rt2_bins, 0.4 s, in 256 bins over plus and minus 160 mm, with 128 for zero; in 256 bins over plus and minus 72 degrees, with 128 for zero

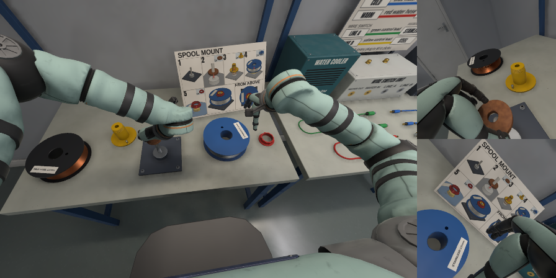R 462 -208 212, 0 0 -100, 100 0 0, 81, tips 13 -10 103, 18 89 104, 3 90 105. L 469 135 143, 41 7 -91, 15 -99 0, 35, tips 13 -6 105, 13 -70 105, 5 -38 53. Base. Camera 116 -12 612, 56 -9 -82, -14 -99 1

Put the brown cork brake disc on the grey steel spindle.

0 128 128 128 128 128 128 0 128 128 128 128 128 128 128 128 128 129 131 121 128 128 128 191 128 128 128 128 128 128 128 128 128 128 128 128
